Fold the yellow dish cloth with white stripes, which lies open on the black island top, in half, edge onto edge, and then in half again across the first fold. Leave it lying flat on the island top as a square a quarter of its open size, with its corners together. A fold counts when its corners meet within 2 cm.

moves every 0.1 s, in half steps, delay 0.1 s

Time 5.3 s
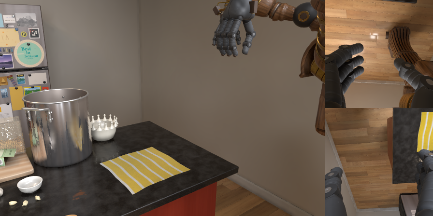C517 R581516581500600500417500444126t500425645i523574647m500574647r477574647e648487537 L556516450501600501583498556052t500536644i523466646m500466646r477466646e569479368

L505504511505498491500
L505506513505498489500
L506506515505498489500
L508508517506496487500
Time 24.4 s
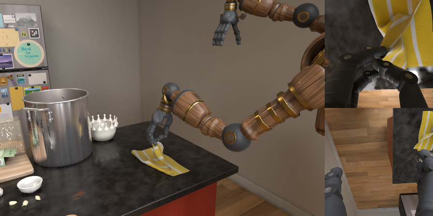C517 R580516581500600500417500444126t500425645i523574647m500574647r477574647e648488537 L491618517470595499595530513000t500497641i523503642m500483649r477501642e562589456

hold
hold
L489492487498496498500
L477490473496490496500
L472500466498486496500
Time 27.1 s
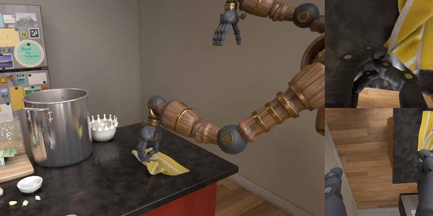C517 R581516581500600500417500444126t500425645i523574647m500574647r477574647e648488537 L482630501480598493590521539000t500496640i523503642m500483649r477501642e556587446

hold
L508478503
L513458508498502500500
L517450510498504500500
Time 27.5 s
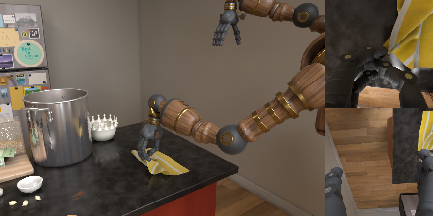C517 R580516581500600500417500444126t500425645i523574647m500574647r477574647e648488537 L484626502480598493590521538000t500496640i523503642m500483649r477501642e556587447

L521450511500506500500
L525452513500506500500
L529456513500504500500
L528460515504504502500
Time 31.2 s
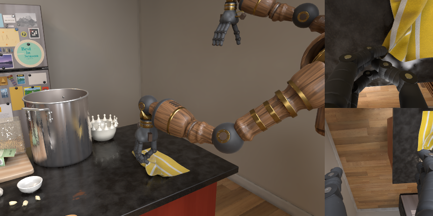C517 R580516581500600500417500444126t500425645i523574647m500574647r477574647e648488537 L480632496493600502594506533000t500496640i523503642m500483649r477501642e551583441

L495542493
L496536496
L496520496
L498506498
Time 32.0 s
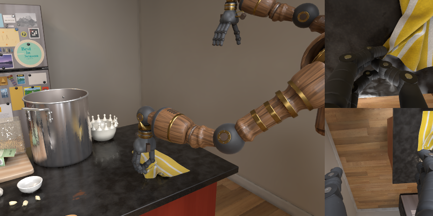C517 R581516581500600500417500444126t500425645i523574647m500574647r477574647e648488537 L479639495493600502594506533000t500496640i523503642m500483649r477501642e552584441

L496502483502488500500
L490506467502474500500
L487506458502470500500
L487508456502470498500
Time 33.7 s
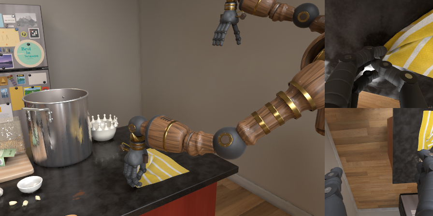C517 R581516581500600500417500444126t500425645i523574647m500574647r477574647e648488537 L473645478494600501566503575000t500496640i523503642m500483649r477501642e549582433

L498512502499488492500
L498506500498492496500t500496498i500497502m500517494r500497501
L500500498t500507502i500491504m500512496r500493503
L500498496t500519504i500483504m500502497r500485504
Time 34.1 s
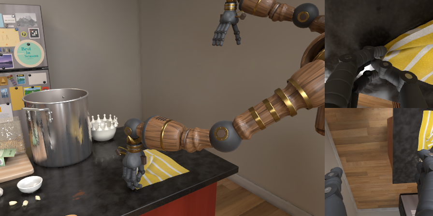C517 R580516581500600500417500444126t500425645i523574647m500574647r477574647e648488537 L472647479500600500561500579000t500496640i523502643m500483649r477500643e547580436

L498498496t500516505i500490503m500507497r500491503
L498496496t500523504i500486502m500497498r500487502
L498498498t500510502i500495501m500498500r500495501
L498498498t500510500i500490500m500491500r500491500
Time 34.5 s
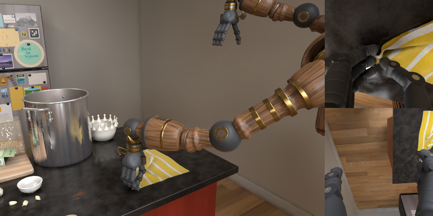C517 R581516581500600500417500444126t500425645i523574647m500574647r477574647e648488537 L472646478499600500561500579011t500516645i523486647m500487646r477487647e547580436

L498494498i500494500
L498476498r500495500
L502460502500502500500t500502500
L514462518500512500500
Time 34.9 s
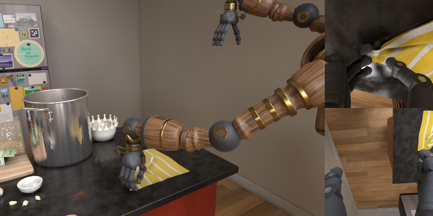C517 R580516581500600500417500444126t500425645i523574647m500574647r477574647e648488537 L472643478499600500561500579025t500522645i523480647m500479647r477480647e547579435

L528472536500524498500
L535476548500530498500
L536474555500530500500
L538476557500530500500
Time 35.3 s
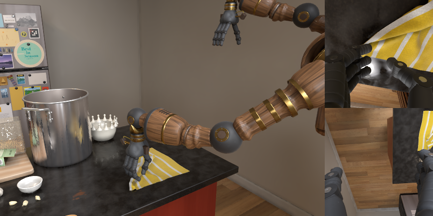C517 R581516581500600500417500444126t500425645i523574647m500574647r477574647e648488537 L477637486500600501574500567026t500522645i523479647m500479647r477480647e549582437

L539480559500530500500
L541486561500530500500
L543492561500530500500
L543500561500530498500
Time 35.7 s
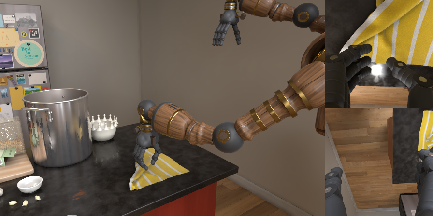C517 R581516581500600500417500444126t500425645i523574647m500574647r477574647e648488537 L486633499499600501588500548026t500522645i523479647m500479647r477480647e553585445

L541508561500530498500t500499500i500501500r500501500
L541516559500530500500i500501500m500501500r500501500
L539522559500530500500i500501500r500501500
L536524555500530502500i500499500r500499500
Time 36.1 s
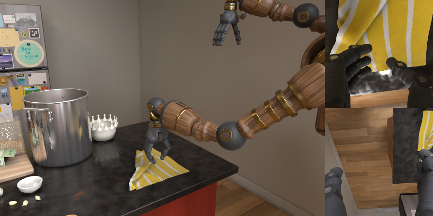C517 R581516581500600500417500444126t500425645i523574647m500574647r477574647e648488537 L496636513500600501597500526025t500522645i523480647m500479647r477480647e559586455

L534526550498530504500i500499500r500499500
L535528546499530506500
L529524542501528506500
L518524522502516504500
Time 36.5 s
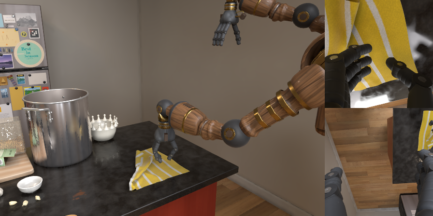C517 R581516581500600500417500444126t500425645i523574647m500574647r477574647e648488537 L503641524497600500600503503024t500522645i523479647m500480647r477480647e565588462

L505524507
L500524498
L502522498500500500500
L518514502
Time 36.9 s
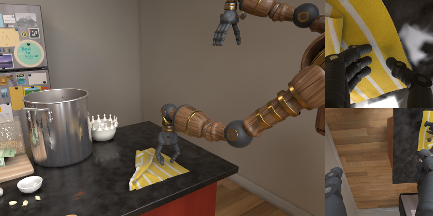C517 R581516581500600500417500444126t500425645i523574647m500574647r477574647e648488537 L504647526496600501600504499024t500522645i523479647m500480647r477479647e566589463

L536506506
L549504508t500502501
L557504509t500504501
L563504509t500504502
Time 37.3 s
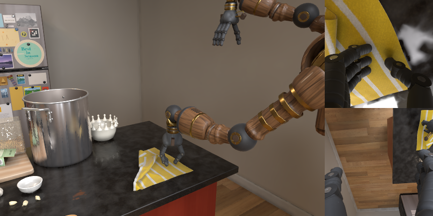C517 R581516581500600500417500444126t500425645i523574647m500574647r477574647e648488537 L512647527495600501600505499021t500519644i523479647m500480647r477479647e572594461

L565504510t500505502
L565504510t500505502
L565504510t500506502
L565504512
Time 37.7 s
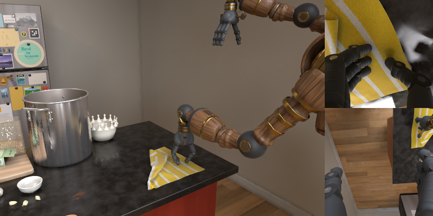C517 R581516581500600500417500444126t500425645i523574647m500574647r477574647e648488537 L526647529495600501600505499022t500520644i523479647m500480647r477479647e582600461

L565504512t500506502
L561506509
L557506509
L549506508t500506502
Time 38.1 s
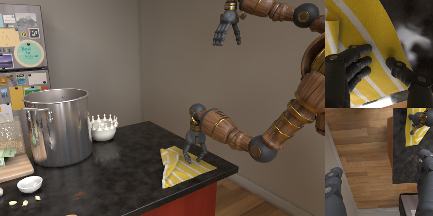C517 R581516581500600500417500444126t500425645i523574647m500574647r477574647e648488537 L539647532496600501600504499023t500521645i523479647m500480647r477479647e591604462

L542506505
L526506501
L510502501
L502482500
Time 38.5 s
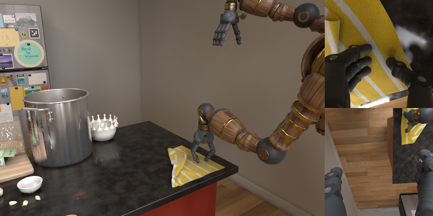C517 R581516581500600500417500444126t500425645i523574647m500574647r477574647e648488537 L546647533496600501600504499024t500522645i523479647m500480647r477479647e596605462

L500460500500502500500
L494456503500508498500t500499499
L487464507498514496500t500497499
L485470510499518494500t500496499
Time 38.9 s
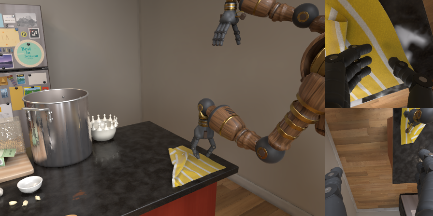C517 R581516581500600500417500444126t500425645i523574647m500574647r477574647e648488537 L545640534497600501600503494028t500525646i523479647m500480647r477479647e593603465

L487472511499516494500t500497499
L491484507500510496500
L498494502
hold
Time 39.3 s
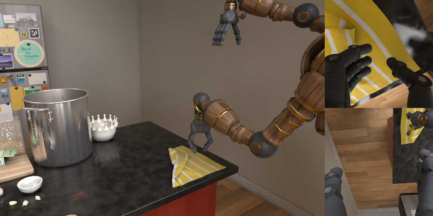C517 R580516581500600500417500444126t500425645i523574647m500574647r477574647e648488537 L543636535501600501599500484025t500522645i523479647m500480647r477479647e590601467

hold
hold
hold
L481504506500514500500t500502500i500498500m500497500r500498500
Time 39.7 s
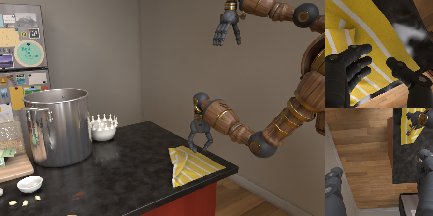C517 R581516581500600500417500444126t500425645i523574647m500574647r477574647e648488537 L543635535500600501599500485024t500522645i523479647m500480647r477479647e590601467

L464508514500526500500t500504500i500496500m500496500r500496500
L456510517500530500500t500505500i500495500m500495500r500495500
L453510519500532500500i500497500
L452510518500532502500t500505500i500496500m500495500r500495500
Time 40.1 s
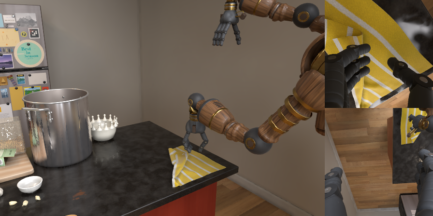C517 R581516581500600500417500444126t500425645i523574647m500574647r477574647e648488537 L535637538501600500594499466032t500526645i523475647m500476647r477476647e583596470

L452510518502532502500r500497500
L454508517502532500500t500505500i500495500m500495500r500495500
L454508517504532502500r500497500
L456508517504532504500t500506500i500494500m500495500r500495500
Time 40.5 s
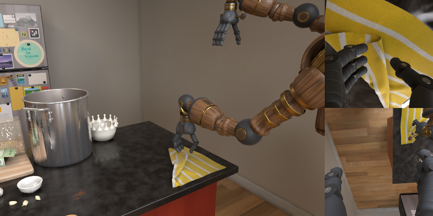C517 R581516581500600500417500444126t500425645i523574647m500574647r477574647e648488537 L525640543500600500583500444042t500530645i523471647m500471647r477471647e576588474

L462510514504528504500m500496500r500496500
L479520508504516504500
L494532501502506502500
L502526500
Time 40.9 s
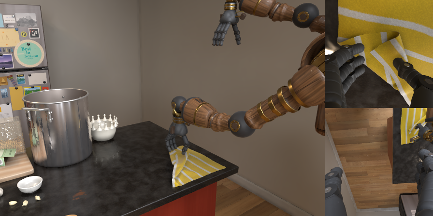C517 R580516581500600500417500444126t500425645i523574647m500574647r477574647e648488537 L518644545498600503572503431050t500535645i523467647m500467647r477467647e573585476

L502512500
L500508500
L500508498
L500504498
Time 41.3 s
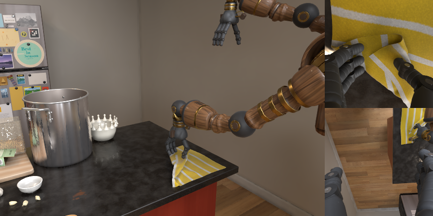C517 R581516581500600500417500444126t500425645i523574647m500574647r477574647e648488537 L518647545498600503572503431051t500535645i523466647m500467647r477467647e573585477

hold
hold
L502504498t500497500i500502500m500502500r500502500
L504504496t500491498i500505499m500505499r500505499
L505504495t500483496i500509498m500509498r500509498
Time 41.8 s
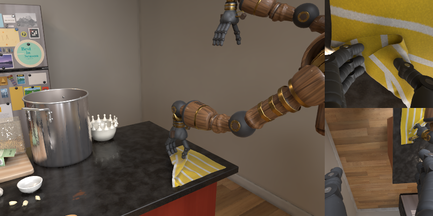C517 R581516581500600500417500444126t500425645i523574647m500574647r477574647e648488537 L518647545498600503572503431047t500533645i523468647m500468646r477468647e573585476

L505504495t500478494i500512498m500512498r500512498
L505502495502500502500t500481494i500511498m500511498r500511498
L505500495t500485496i500510499m500510499r500510499
L505500495i500508499m500508499r500508499
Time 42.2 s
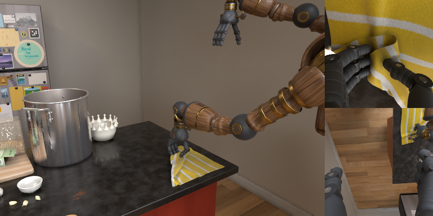C517 R580516581500600500417500444126t500425645i523574647m500574647r477574647e648488537 L519648544497600503572504431013t500512639i523481644m500481644r477481644e574588474

L504498496t500496501m500505500
L504498496t500500502i500504500
L504498496502500502500t500502503i500502501m500502501r500502501
L505500495
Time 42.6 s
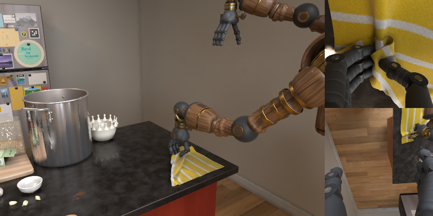C517 R581516581500600500417500444126t500425645i523574647m500574647r477574647e648488537 L520648543496600504572505431006t500509640i523486644m500485645r477486644e575589473

L505500495t500502502
Lt500503502i500500501r500500501
Lt500503502m500500501
Lt500504502i500499501m500499501r500499501
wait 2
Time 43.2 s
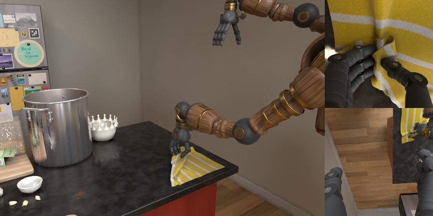C517 R581516581500600500417500444126t500425645i523574647m500574647r477574647e648488537 L521647543496600504572506431010t500513643i523486646m500485646r477486646e576590472

L500500500t500504501i500498500m500498500r500498500
L498502502t500506502i500496501m500496501r500496501
L496502504t500511502i500491501m500492501r500491501
L496502504498500498500t500508502i500495501m500495501r500495501
L496502504t500514501i500492500m500492500r500492500
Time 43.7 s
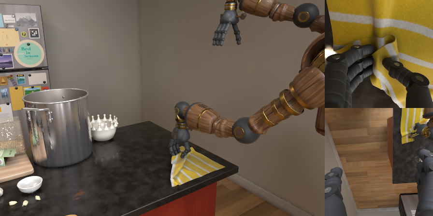C517 R581516581500600500417500444126t500425645i523574647m500574647r477574647e648488537 L520647543496600504572505431019t500518644i523480647m500480647r477480647e575589474

L496502504t500511501i500497500m500497500r500497500
L496504504t500516501i500493500m500493500r500493500
L498504504500500500500t500512501i500497500m500497500r500497500
L498504504t500515501i500493500m500493500r500493500
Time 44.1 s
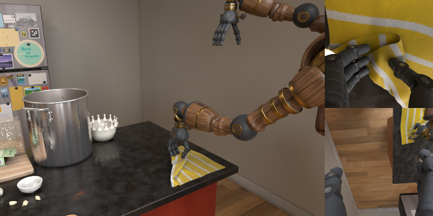C517 R581516581500600500417500444126t500425645i523574647m500574647r477574647e648488537 L519647544497600503572504431036t500528644i523474647m500474647r477474647e574587475

L498504502t500512500
Lt500510500
L500504500500500500500
Lt500499500i500503499m500503499r500502499
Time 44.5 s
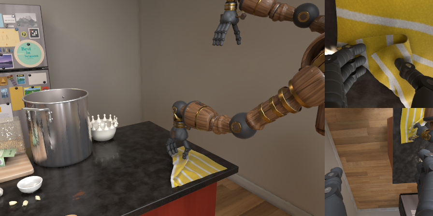C517 R581516581500600500417500444126t500425645i523574647m500574647r477574647e648488537 L519647545498600503572504431052t500539644i523469647m500469647r477469647e573586476

Lt500490499i500506499m500506499r500506499
Lt500482497i500509498m500509498r500509498
Lt500478496i500510498m500510498r500510498
Lt500486498i500507499m500507499r500507499
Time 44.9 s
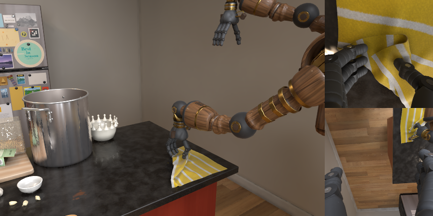C517 R581516581500600500417500444126t500425645i523574647m500574647r477574647e648488537 L519647545498600503572504431035t500529643i523476645m500476645r477476645e573586476

Lt500494500r500505500
Lt500500502i500502501m500502501r500503501
Lt500503502
hold
